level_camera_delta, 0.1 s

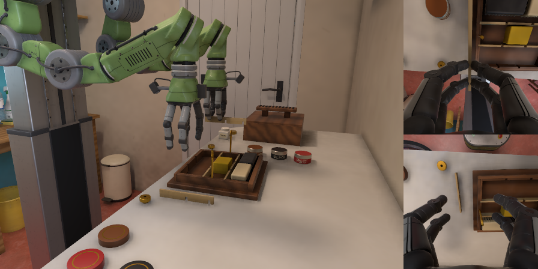R -41 192 664, 0 100 0, 31 0 95, 77, tips 19 -47 146, 18 46 147, -18 47 147, -18 -47 146. L 45 183 913, 0 100 -1, -32 -1 -95, 0, tips 18 6 146, 18 -10 146, -18 -10 146, -18 7 146. Base. Camera 333, 0 26 97, 100 0 0

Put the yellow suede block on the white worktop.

R534499532500500500501t500500500i500500500m500500500r500500501 L515508538501500500499t500491495i500512495m500512495r500487494 B500500500
